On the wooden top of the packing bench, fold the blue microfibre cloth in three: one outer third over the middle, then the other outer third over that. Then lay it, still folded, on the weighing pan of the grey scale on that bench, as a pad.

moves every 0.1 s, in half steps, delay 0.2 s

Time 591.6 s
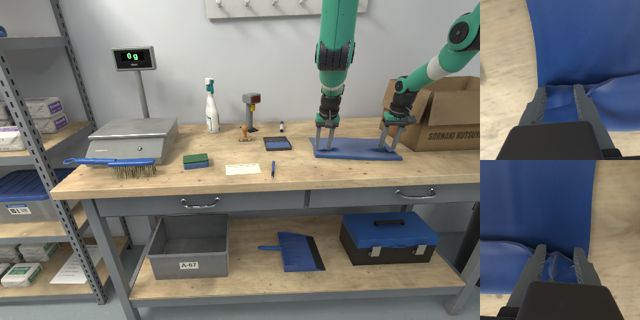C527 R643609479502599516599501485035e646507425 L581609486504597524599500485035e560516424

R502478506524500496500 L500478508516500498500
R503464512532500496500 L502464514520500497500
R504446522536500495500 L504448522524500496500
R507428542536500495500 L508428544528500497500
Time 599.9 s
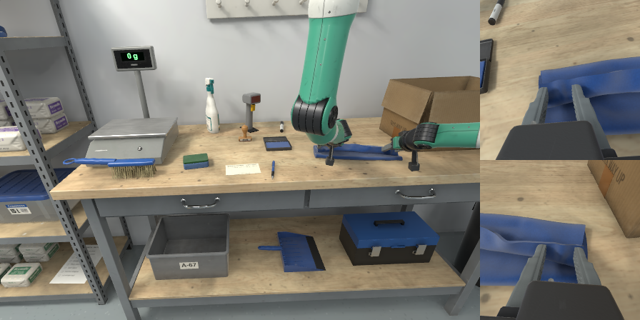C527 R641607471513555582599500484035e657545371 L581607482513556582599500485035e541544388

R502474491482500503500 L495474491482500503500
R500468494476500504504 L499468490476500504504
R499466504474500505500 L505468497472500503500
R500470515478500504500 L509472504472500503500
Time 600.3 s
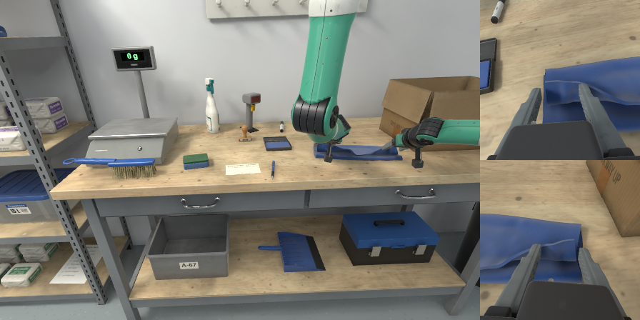C527 R642605469513559580599500484048e657545369 L579605481512560579599500485048e541544386

R502480522486500502500 L509480512480500503500
R504488524492500500500 L508488514488502501500
R504494515 L505494509
L502498506498500501500
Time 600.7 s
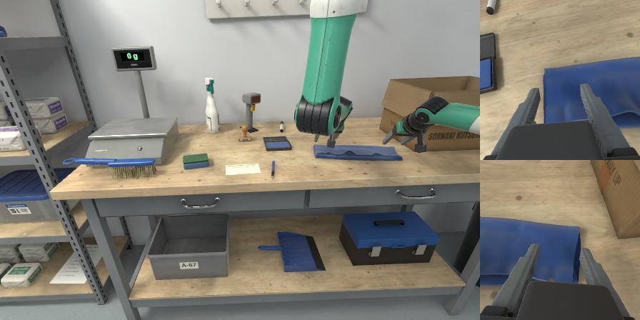C527 R642600471511570571599500484052e655546371 L580599482511572569599500485052e543545387

hold
L500500500
hold
R501502502 L500502500
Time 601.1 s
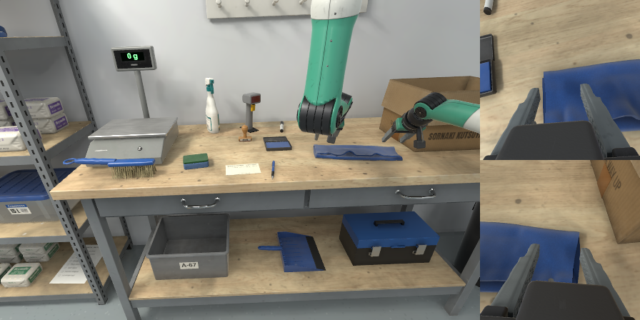C527 R642599473511571570599500484052e654546373 L581599483511573567599500485052e544545389

R502514506496500501500 L501514504498500501500
R505528511492500502500 L503528510494500500500
R506542513486500502500 L503542512488500501500
R505548511484500502500 L505548511486500502500
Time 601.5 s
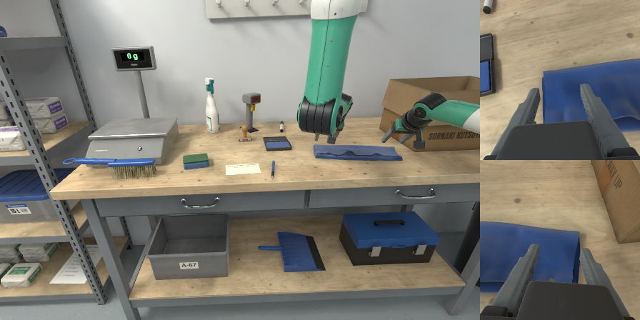C527 R643600474511572569599500484052e654546373 L581600483510574567599500485052e544545389

R505548509482498503500 L502548508486500502500
R503546505484498502500 L503546505486500502500
R503540503486500504500 L501538502488500501500
R501532502488500503490 L501532502490500503490
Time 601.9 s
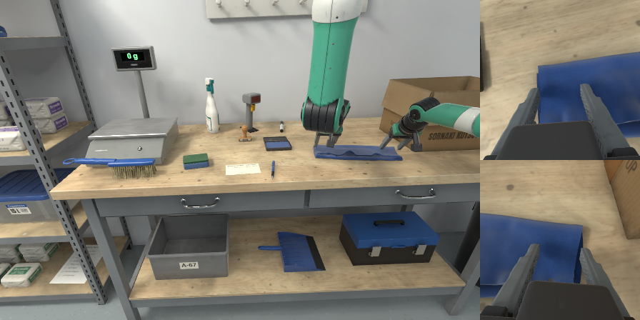C527 R644609476510578562599500484052e651547379 L582608485510579561599500485052e548546394

R498518501 L502520499492500502500
R494510500496500499490 L506510498496500501490
R493508498498500499490 L507508496498500501490
R493506498498500499490 L507506496498500501490
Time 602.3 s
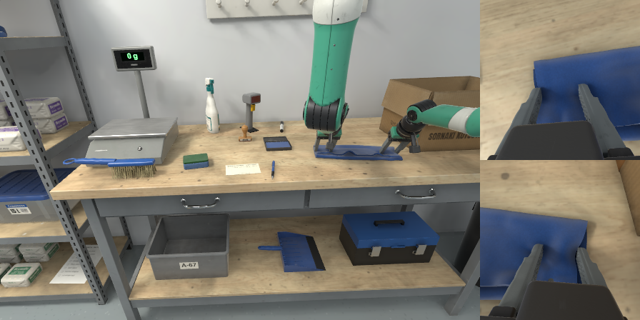C527 R643613476508581558599501485043e650547383 L582613486509582556599500485043e550546398

R493506498498500499490 L505506497498500501490
R497506497498500499490 L507506496498500501490
R497506497498500499490 L507506496498500501490
R497506497498500499490 L509506495498500501490
